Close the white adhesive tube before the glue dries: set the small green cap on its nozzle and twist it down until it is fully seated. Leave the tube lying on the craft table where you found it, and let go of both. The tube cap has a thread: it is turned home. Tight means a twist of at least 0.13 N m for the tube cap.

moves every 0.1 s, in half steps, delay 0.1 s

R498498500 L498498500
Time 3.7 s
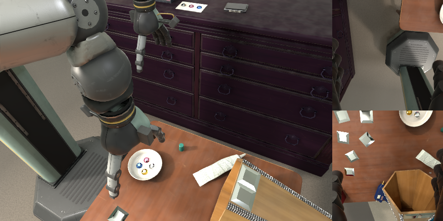C548 R475606310499600500547501588126t500425645i523574647m500574647r477574647e413522275 L480605406499600501453500412126t500576645i523426647m500426647r477426647e465489465

hold
L500496502500498500500
L504494504498496498500
L509492507498492498500
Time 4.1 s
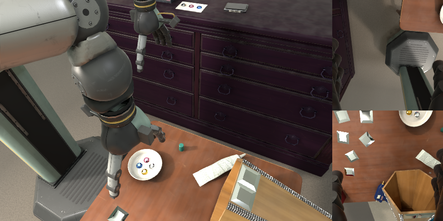C548 R475606310499600500547501588126t500425645i523574647m500574647r477574647e413522275 L481605406499600500454500411126t500576645i523426647m500426647r477426647e465489466

L513490513498490498500
L519488517498486496500e489500517
L521488521496484496500e485500523
R496498498 L524486524494482496500e484504529
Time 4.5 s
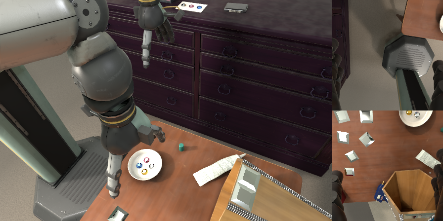C548 R475606310499600500547501588126t500425645i523574647m500574647r477574647e413522275 L485603409501600498462499408126t500576645i523426647m500426647r477426647e462490470

L528484526494480496500e484506533
L528484530492476497500e482510535
L528484532492474499500e479514541
L528484534490474499500e479518541
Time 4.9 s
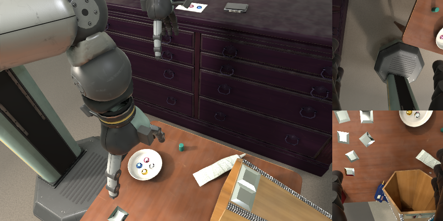C548 R475606310499600500547501588126t500425645i523574647m500574647r477574647e413522275 L491600415504600492478493403126t500576645i523426647m500426647r477426647e458491478

L528486536488472499500e477520544
L527490538486470501500e475526546
L525494538486470501500
L520496535484470503500
